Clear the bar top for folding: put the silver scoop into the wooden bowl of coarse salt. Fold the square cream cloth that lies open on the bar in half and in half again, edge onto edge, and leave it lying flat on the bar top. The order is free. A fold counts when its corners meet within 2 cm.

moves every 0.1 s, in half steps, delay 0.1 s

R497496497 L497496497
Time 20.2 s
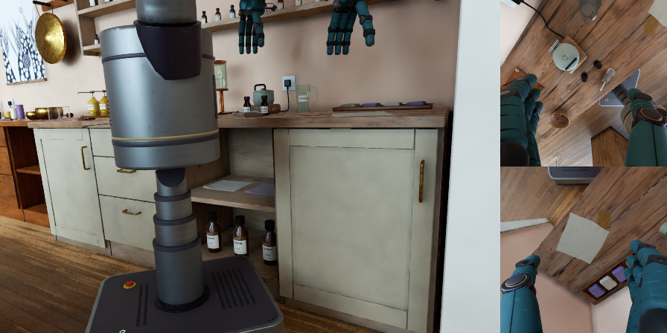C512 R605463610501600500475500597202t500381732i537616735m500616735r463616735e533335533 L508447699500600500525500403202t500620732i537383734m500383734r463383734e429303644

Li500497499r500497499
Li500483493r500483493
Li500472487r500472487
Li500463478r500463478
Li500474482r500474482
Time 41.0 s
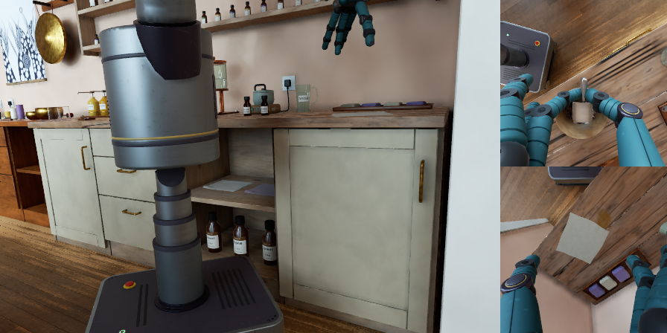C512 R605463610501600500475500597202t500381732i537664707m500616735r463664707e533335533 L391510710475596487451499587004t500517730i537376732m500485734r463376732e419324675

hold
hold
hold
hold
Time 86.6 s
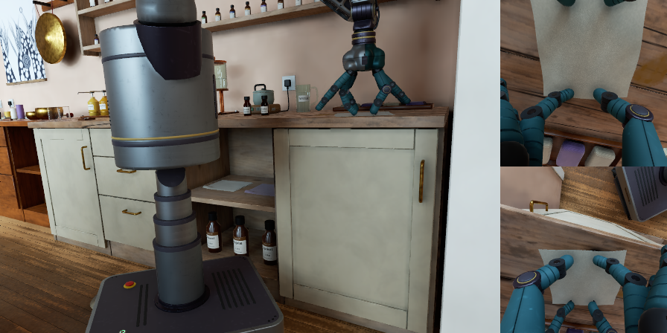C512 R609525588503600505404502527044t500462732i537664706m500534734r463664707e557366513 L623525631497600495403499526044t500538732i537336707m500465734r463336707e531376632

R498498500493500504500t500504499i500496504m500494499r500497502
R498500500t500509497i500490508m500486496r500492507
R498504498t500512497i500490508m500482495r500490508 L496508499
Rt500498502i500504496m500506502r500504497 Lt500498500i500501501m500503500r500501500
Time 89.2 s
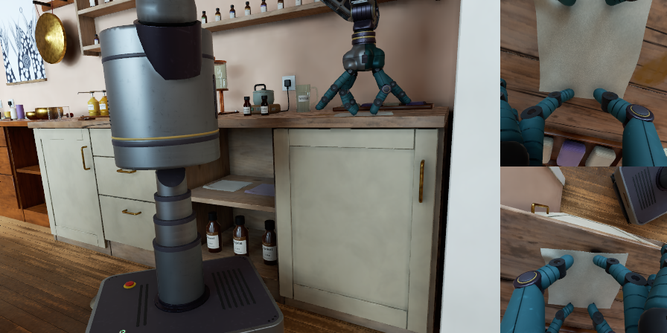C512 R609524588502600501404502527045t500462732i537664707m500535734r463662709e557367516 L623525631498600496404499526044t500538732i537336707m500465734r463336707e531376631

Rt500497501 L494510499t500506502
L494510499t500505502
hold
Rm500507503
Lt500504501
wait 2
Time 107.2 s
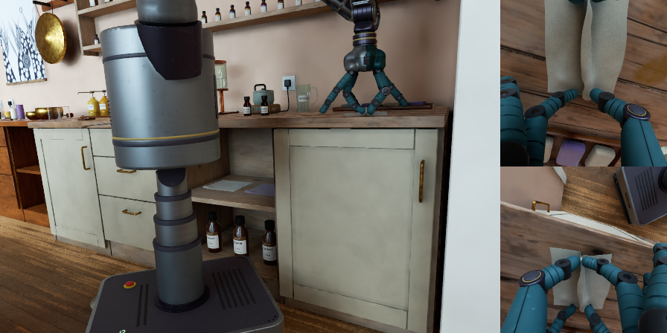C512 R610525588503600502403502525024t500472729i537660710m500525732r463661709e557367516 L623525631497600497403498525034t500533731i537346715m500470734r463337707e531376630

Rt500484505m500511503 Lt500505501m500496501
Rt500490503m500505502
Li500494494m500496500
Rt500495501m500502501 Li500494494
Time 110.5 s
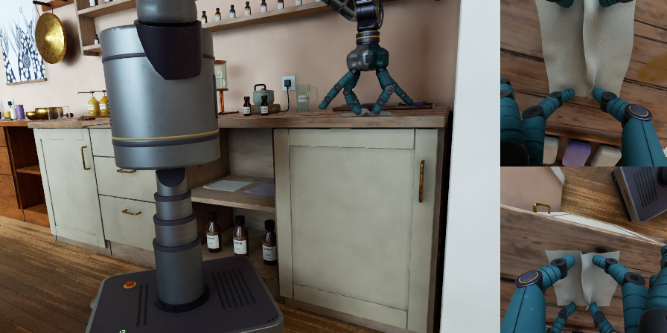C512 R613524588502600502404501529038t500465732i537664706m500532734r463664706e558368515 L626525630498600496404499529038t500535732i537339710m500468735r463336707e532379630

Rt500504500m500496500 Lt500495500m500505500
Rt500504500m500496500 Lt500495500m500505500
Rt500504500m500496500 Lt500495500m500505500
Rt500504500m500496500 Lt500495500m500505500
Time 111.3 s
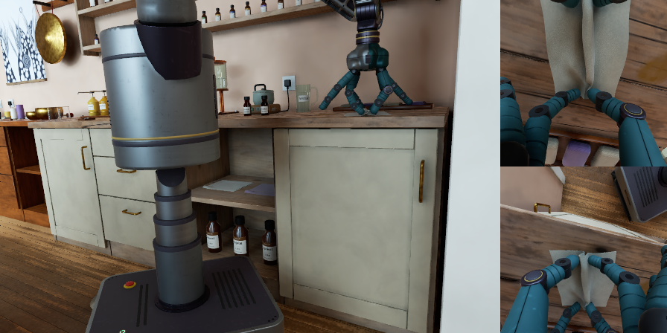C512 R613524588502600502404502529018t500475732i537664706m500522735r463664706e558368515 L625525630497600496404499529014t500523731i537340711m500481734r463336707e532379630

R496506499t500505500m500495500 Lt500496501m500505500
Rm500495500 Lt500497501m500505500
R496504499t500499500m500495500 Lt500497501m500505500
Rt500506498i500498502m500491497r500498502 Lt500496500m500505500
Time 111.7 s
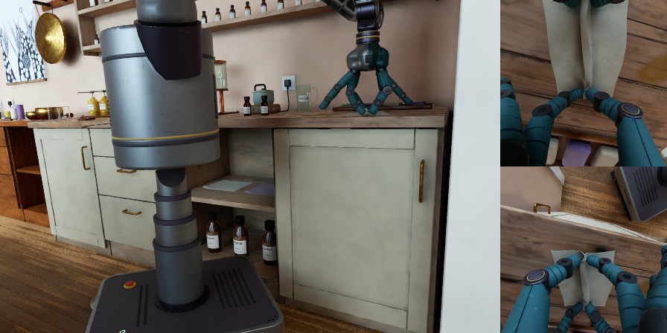C512 R613524588502600502405502530012t500478732i537664706m500518735r463664706e558368515 L625525630497600496404499529004t500519732i537340711m500487735r463336707e532379630

Rt500517493i500494506m500475489r500492507 Lt500499500m500505500
Rt500527488i500490508m500461479r500490508 Lt500501500m500506500
Rt500529487i500490508m500458477r500490508 Lt500495498i500496496m500509496r500501501
Ri500490508r500490508 Lt500483493i500500499m500524488r500507506
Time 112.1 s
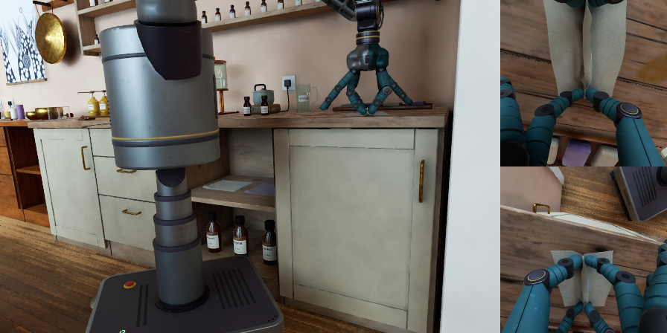C512 R613525588502600502405501530000t500484730i537656713m500510732r463656713e558368515 L626525630498600495404499529000t500519732i537340711m500491736r463336707e532379630

R498502498i500490507r500490507 L496504501t500472488i500505504m500537478r500510508
Ri500489507r500489507 Lt500470486i500508506m500542475r500510508
R498504498i500489507r500489507 Li500507505r500510508
Ri500489506r500489506 Li500505504r500510507
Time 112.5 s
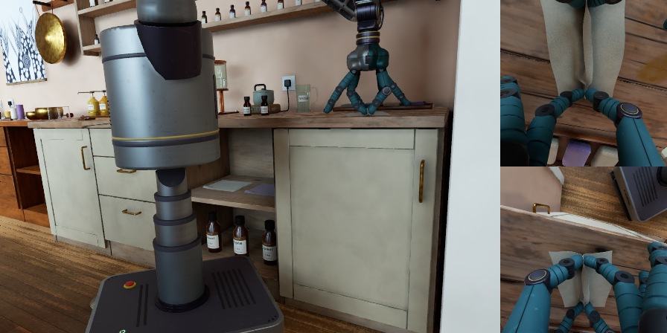C512 R613525588502600502405501530000t500484730i537645721m500510732r463645721e558368515 L626525630497600495404499529000t500518732i537350719m500490735r463345714e532379630

Ri500489506r500489506 Li500501501r500511507
Ri500489506r500489506 Li500500499r500511507
Ri500490505r500490505 Li500501501r500511506
Lr500511506
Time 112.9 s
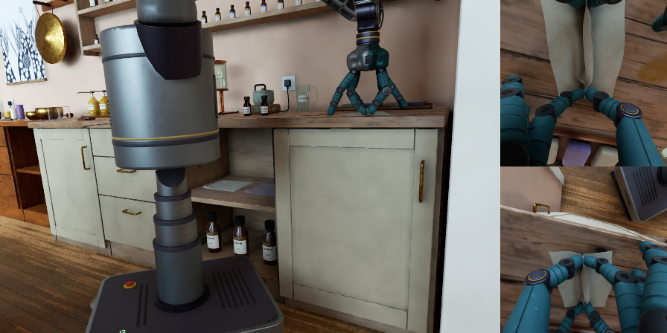C512 R613525588502600502405501530000t500484730i537632729m500511732r463631729e558368515 L626525630497600495404499529000t500518732i537358724m500490735r463358723e532379630

Ri500496502 Lr500511506
Li500497498r500510505
hold
hold
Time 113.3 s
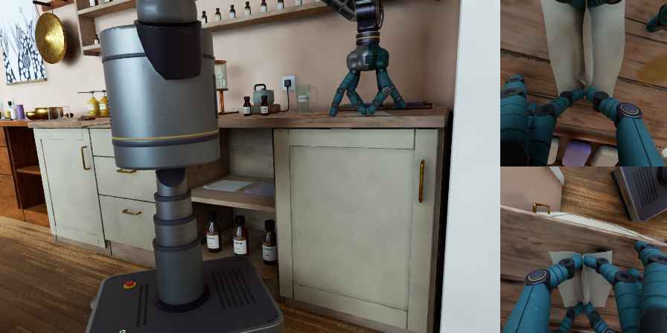C512 R613525588502600502405501530000t500484730i537625732m500511732r463625732e558368515 L626525630497600495404499529000t500518732i537360726m500490735r463373731e532379630

R502484498502500502500 L502484500498500498500
R510464498504500501500 L508464500494500499500
R518448498 L518446500493500497500
R522442497504500499500 L522440499493500497500
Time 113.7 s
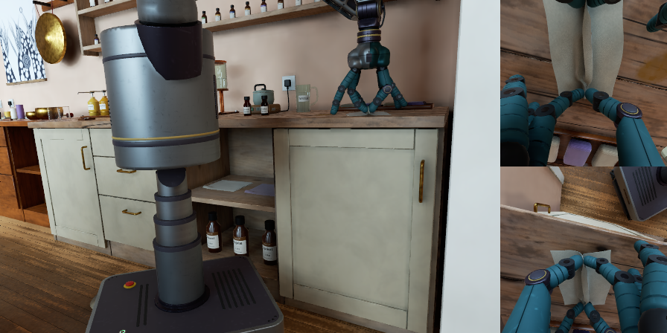C512 R614522588502600503405501530000t500484730i537625732m500510732r463625732e558367513 L627522630498600494404500529000t500518732i537360726m500490735r463375732e531378631

R528444498 L526444498495500495500
R534448497502500502500 L531448499496500493500
R534450498 L533450499496500491500
R534454497 L533452499496498491500
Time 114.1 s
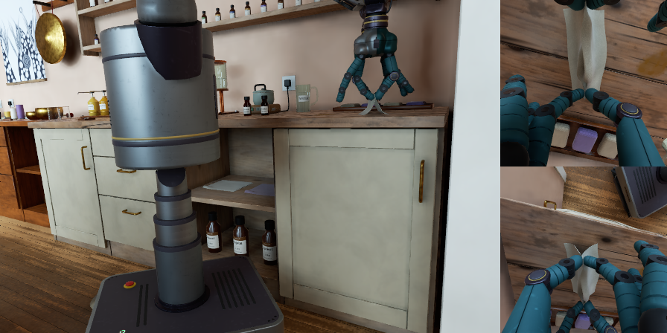C512 R620510587502600506405500530000t500484730i537625732m500510732r463625732e557364510 L633510630501599490405504529000t500518732i537360726m500490735r463375732e530375633

R526462498 L524462499496498493500
R518472498 L516472498497500495500
R510484498 L506482499
L500492498
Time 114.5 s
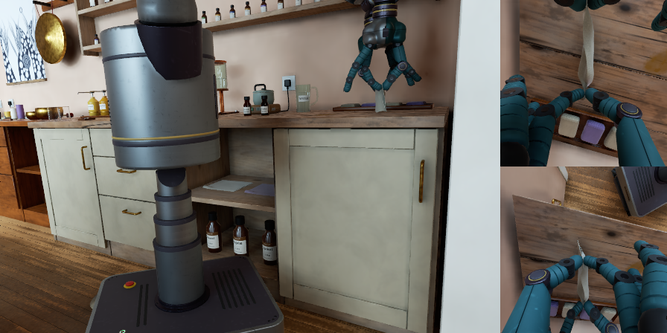C512 R627502587501600506405499530000t500484730i537625732m500510732r463625732e557364509 L640502630507599487405510529000t500518732i537360726m500490735r463375732e529373634

hold
hold
hold
hold
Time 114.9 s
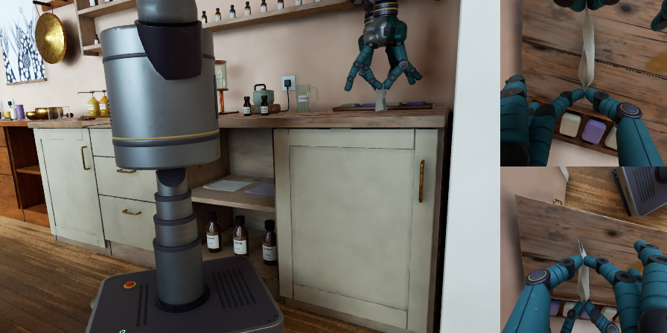C512 R627502587501600506405499530000t500484730i537625732m500510732r463625732e557363509 L640502629507599487405511529000t500518732i537360726m500490735r463375732e529373634

hold
L496496501
hold
L496496499
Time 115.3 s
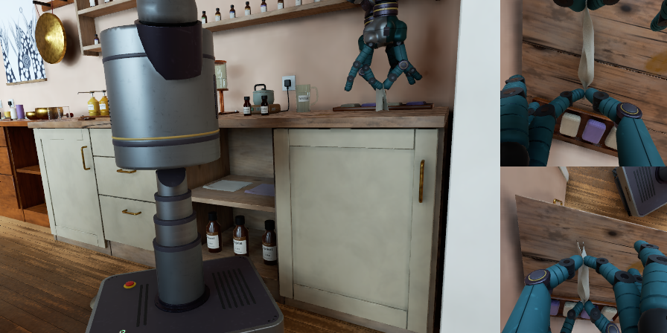C512 R627502587501600506405500530000t500484730i537625732m500510732r463625732e557363509 L640502630507599487405511529000t500518732i537360726m500490735r463375732e529373634

hold
hold
hold
hold
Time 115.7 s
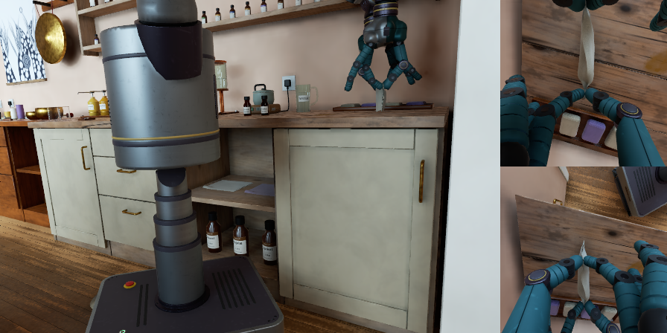C512 R627502587501600506405500530000t500484730i537625732m500510732r463625732e557363509 L639502630507599487405511529000t500518732i537360726m500490735r463375732e529373634

hold
hold
hold
hold
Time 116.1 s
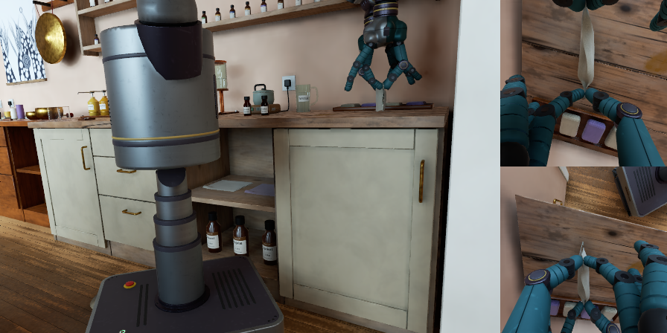C512 R627502587501600506405500530000t500484730i537625732m500510732r463625732e557363509 L639502630507599487405511529000t500518732i537360726m500490735r463375732e529373634

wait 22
R477510505 L477508505499500494500
R457522511500500498500 L456522512495500489500
R442530517499498496500 L441528519495498485500
R440528517501498496500 L439528520494498483500
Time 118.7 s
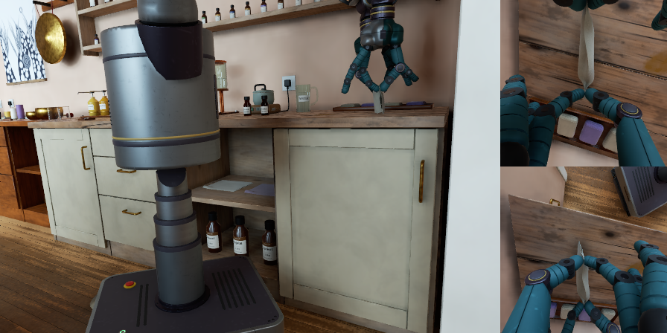C512 R623505588501600505405500530000t500484730i537625732m500510732r463625732e556362510 L635505631511598486405514529000t500518732i537360726m500490735r463375732e525368638

R442530515499500496500 L440532517495500485500
R448532514 L442534517493500485500
R446534516500500498500 L442536517493500485500
R448534514 L443534519493500487500
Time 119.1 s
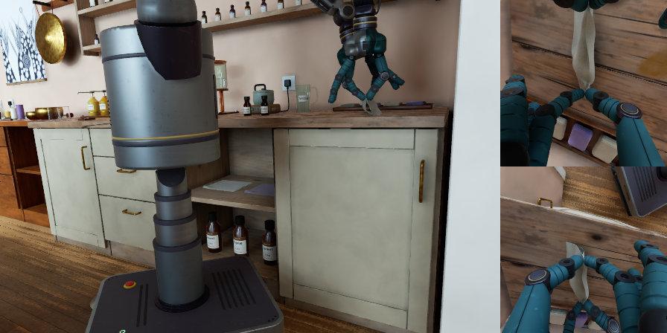C512 R611513592505600505405503530000t500484730i537625732m500510732r463625732e554359514 L624512634523596483408527527000t500518732i537360726m500490735r463375732e515359649

R452526513500500498500 L450526513493500489500
R457520510 L456520512496500491500
R463514508 L461516509496500493500
R468512505500498500500 L467512507497500495500
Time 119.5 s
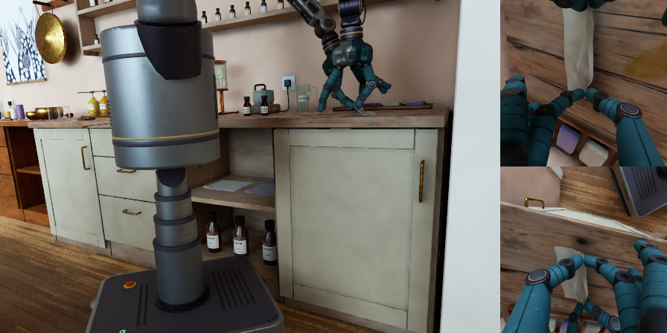C512 R601520595507600505405505530000t500484730i537625732m500510732r463625732e553357519 L613519638533592480411538526000t500518732i537360726m500490735r463375732e507358660

R482506502 L480508504497500497500
R492500502500500500500
R500494498 L499496496
hold
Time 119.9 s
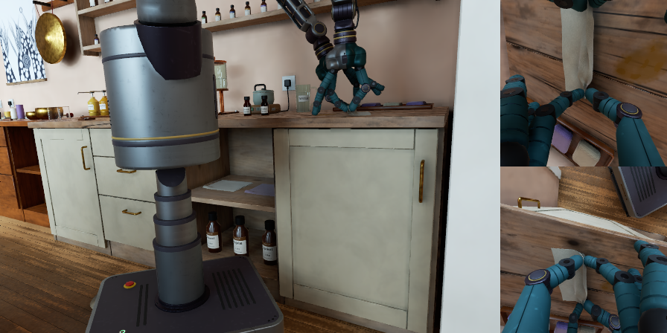C512 R597522596507600504405506530000t500484730i537625732m500510732r463625732e552357522 L609521639537590478412541525000t500518732i537360726m500490735r463375732e503359665

L498496498
hold
hold
hold
hold
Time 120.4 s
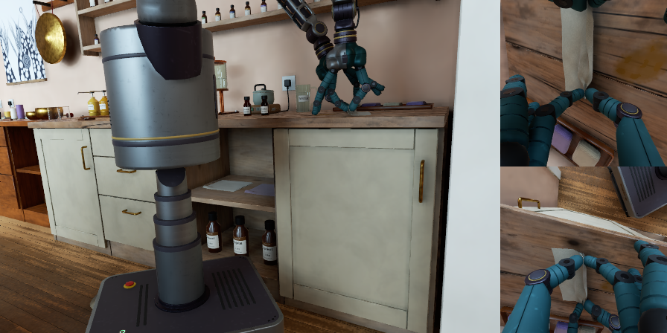C512 R597522596507600504405505530000t500484730i537625732m500510732r463625732e552357521 L609521639536591478412541525000t500518732i537360726m500490735r463375732e503359665

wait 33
Rt500523489i500501499m500466481r500501499 Lt500472487i500496497m500541476r500499500
Rt500514494i500513493m500478489r500513493 Lt500481491i500493495m500526485r500487493
Rt500501499i500522488m500498498r500522488 Lt500496497i500481486m500503495r500478488
Rt500493502i500529482m500510502r500530482 Lt500505500i500482487m500490499r500471482
Rt500492502i500525483m500511502r500525483 Lt500507501i500487490m500489500r500475483
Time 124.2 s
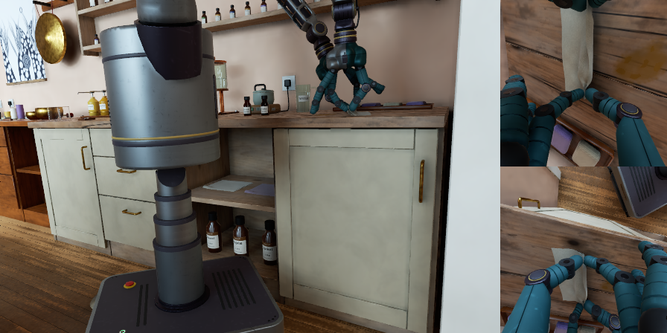C512 R597522596507600504405505530000t500484730i537637726m500511732r463637726e552357521 L609521639536591478412541525000t500517731i537356723m500489734r463363726e503359665

Rt500492502i500518486m500510503r500518486 Lt500508502i500493494m500489502r500482486
Rt500496501m500504501 Lt500504501i500492492m500496501
Rt500499500 Lt500501500
Rm500499500r500501499 Lm500501500r500499499
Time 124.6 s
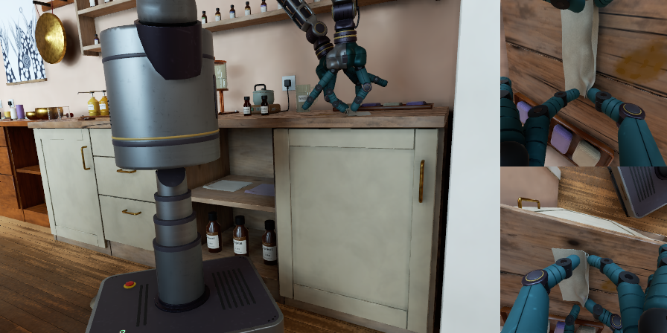C512 R597522596507600504405505530017t500476732i537663708m500522735r463663708e552357521 L609521639536591478412541525018t500524732i537341711m500478735r463337708e503359665

hold
hold
hold
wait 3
R495498497502500502500t500496500m500504500 L498496498502500508500t500504500m500496500
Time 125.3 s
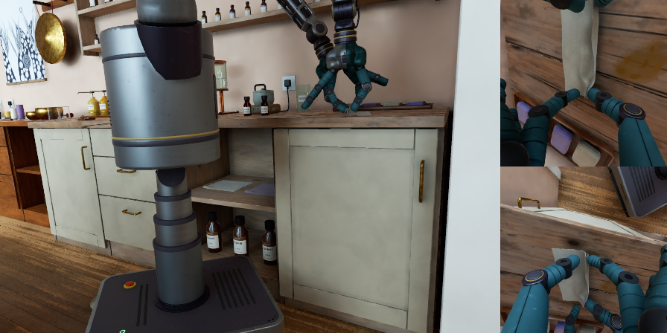C512 R597522596507600504405505530016t500476732i537664707m500521735r463664707e552357521 L609521639536591478412541525016t500524732i537336706m500479734r463336707e503359665

R491498498t500490500m500510500 L496496499505500515500t500510500m500490500
R491498498501500504500t500489500m500511500 L495496495506502519500t500511500m500489500
R490496500501500504500m500508500 L493496497508500519500
R488496503501500504500 L492496500508500517500
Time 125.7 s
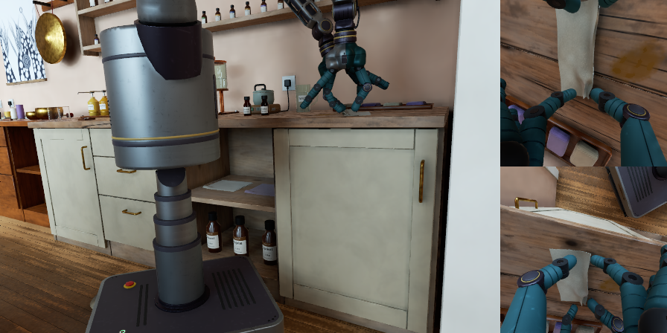C512 R595522597504600505405503530036t500466732i537664707m500531735r463664707e552358520 L608522639524595481408529526037t500534732i537336706m500469735r463336707e508358658

R488496501 L492494500508502517500
R484498502501500504500 L486496501508502519500
R480498502 L482496502506500519500
R474498504 L476498503505500511500
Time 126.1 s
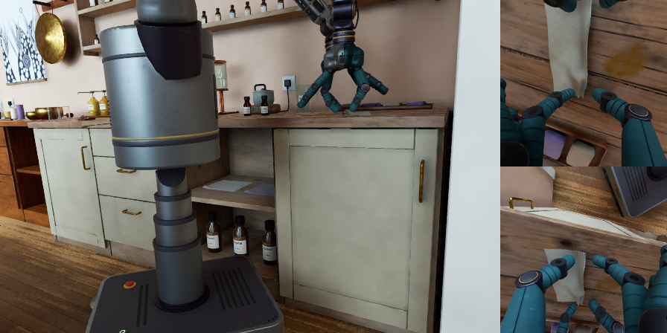C512 R592522597502600506405500530039t500465732i537664707m500532735r463664707e553358520 L604522640511598485405515528039t500535732i537336706m500467735r463336707e513358651

R469496509 L471496507
R465496510 L467496507
R469490507 L469490509
R476472503 L475470510
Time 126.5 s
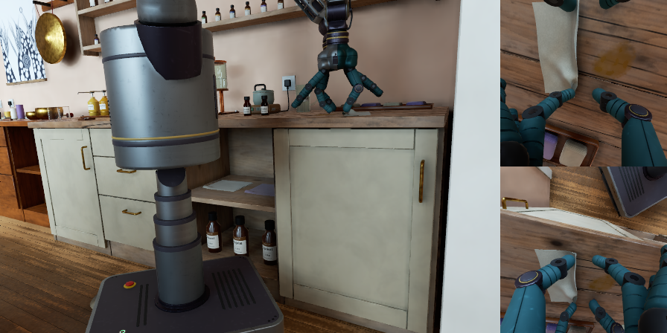C512 R586522599502600506405500530039t500465732i537664707m500532735r463664707e551356522 L599522642510598486405514528039t500535732i537336706m500467735r463336707e512356652

R488448501500500502500 L486444511
R494424499500506502500 L487418515500500502500
R498416498500514502500 L487402523503500503500
R510434500501524504500 L488398538508500507500
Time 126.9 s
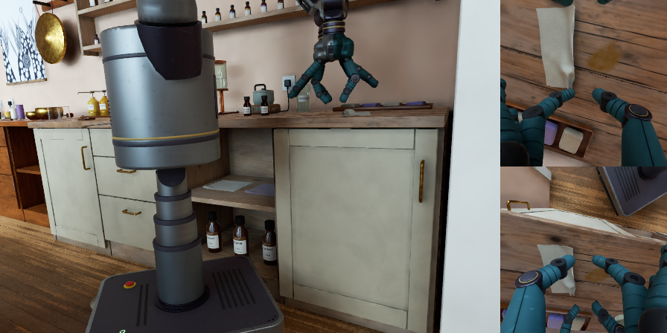C512 R584508600503600507406500535039t500465732i537664707m500533735r463664707e546346518 L595506646511599487405514528039t500535732i537336706m500467735r463336707e503345652

R522462499499532504500 L490404549511500512500
R532486497499534504500 L488412558513500513500
R533492499501534504500 L477418561513502513500
R527492500500536502500 L451428554513500512500
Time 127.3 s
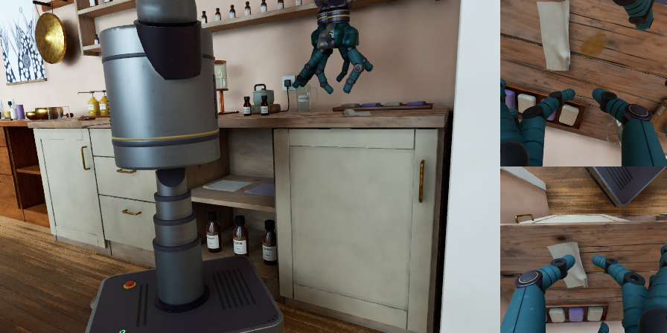C512 R590503600501600506418497557039t500465732i537664707m500533735r463664707e546345518 L592488659504600495405505529040t500535732i537336706m500467735r463336707e497336649

R521492503498536500500 L426440547510500508500
R518494506498534500500 L406458539
R521494510500532500500 L397472533503500503500
R521496510500534500500 L393480528
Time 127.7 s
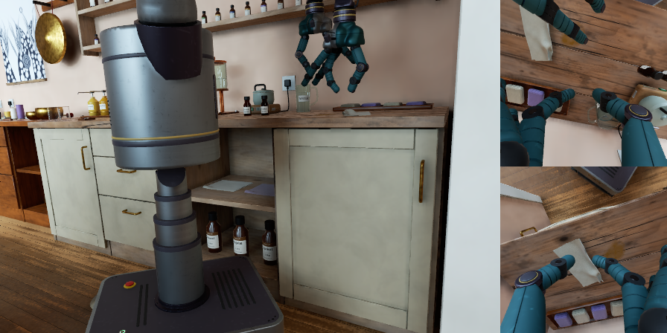C512 R594502602501600505434497575039t500465732i537664707m500533735r463664707e545346522 L576479667502600500404502530040t500535732i537336706m500467735r463336707e487327649

R521498510498534502500 L393484524
R517498513498534502500 L393484524
R518498515498534500500 L393486524
R515496513498534498500 L393484524
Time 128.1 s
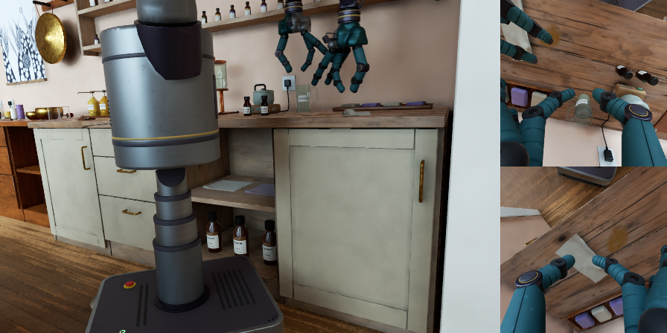C512 R599502605500600504460497591039t500465732i537664707m500533735r463664707e545349528 L550476673502600500404502530040t500535732i537336706m500467735r463336707e466315651

R515498513498532500500 L393484524
R516498515500532500500 L393484526
R518498515500534500500 L393486526
R517498513498534498500 L393486524
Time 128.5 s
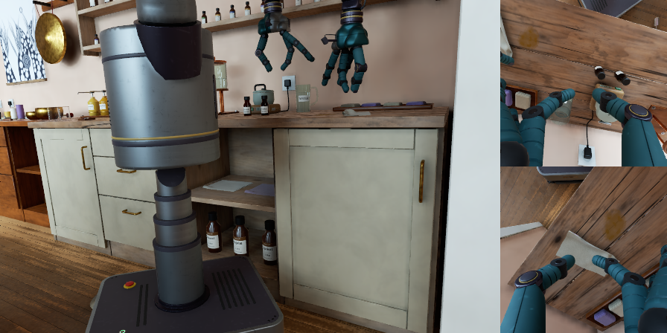C512 R603503609500600503485497599039t500465732i537664707m500533735r463664707e545352534 L527473679502600500405502530040t500535732i537336706m500467735r463336707e449309650

R516498515498534498500 L393486524
R516498515500534500500 L398486523
R515498513500532500500 L410486520
R517498511500530498500 L432488515
